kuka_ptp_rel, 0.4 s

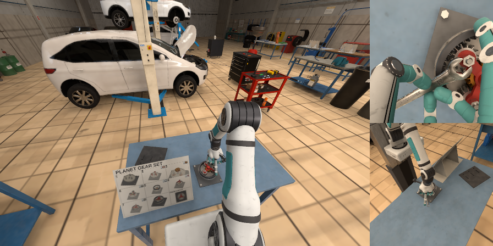R joints 18 37 111 -12 39 -60, 492 -172 78, -15 -9 -99, 60 78 -16, 12, tips 0 -14 132, 89 -29 145, 5 12 133, -10 11 133, -89 -29 145. Torso joints 805. Base. Camera 28 165 883, 76 -18 -63, -23 -97 0

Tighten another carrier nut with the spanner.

PTP_REL {A1 0.05, A2 0.10, A3 -0.16, A4 0.01, A5 0.06, A6 -0.06}
GRIP(0.0)
SET_thumb({thumb_x 0.0, thumb_y -0.2, thumb_z 1.1})
SET_middle({middle_x 0.9, middle_y -0.8, middle_z -0.4})
